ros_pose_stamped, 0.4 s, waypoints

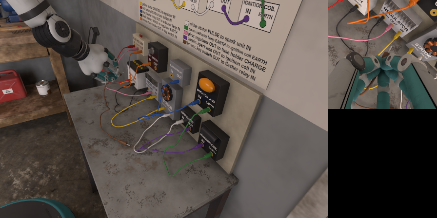R 577 -117 207, 70 6 -71, -25 -91 -32, 6, tips 0 -12 146, 8 -3 144, 7 8 146, -5 10 146, -10 -5 146. Base. Camera 216 -711 553, 59 55 -59, 71 -70 5
pose: {position: {x: 0.5767, y: -0.1165, z: 0.2066}, orientation: {x: -0.908, y: 0.181, z: -0.364, w: 0.104}}
gripper: {position: 0.0060}
thumb: {thumb_x: 0.0000, thumb_y: -0.0115, thumb_z: 0.1462}
index: {index_x: 0.0079, index_y: -0.0032, index_z: 0.1445}
middle: {middle_x: 0.0065, middle_y: 0.0082, middle_z: 0.1456}
ring: {ring_x: -0.0050, ring_y: 0.0098, ring_z: 0.1456}
little: {little_x: -0.0095, little_y: -0.0047, little_z: 0.1456}
base: {forward: 0.0000, left: 0.0000, turn_left: 0.000}

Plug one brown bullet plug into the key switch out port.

pose: {position: {x: 0.6234, y: -0.1385, z: 0.2092}, orientation: {x: -0.893, y: 0.229, z: -0.374, w: 0.100}}
gripper: {position: 0.0000}
thumb: {thumb_x: 0.0000, thumb_y: -0.0040, thumb_z: 0.1421}
index: {index_x: -0.0003, index_y: -0.0003, index_z: 0.1396}
middle: {middle_x: -0.0001, middle_y: -0.0003, middle_z: 0.1391}
ring: {ring_x: -0.0001, ring_y: -0.0007, ring_z: 0.1390}
little: {little_x: 0.0001, little_y: 0.0002, little_z: 0.1397}
base: {forward: -0.0002, left: 0.0001, turn_left: 0.000}
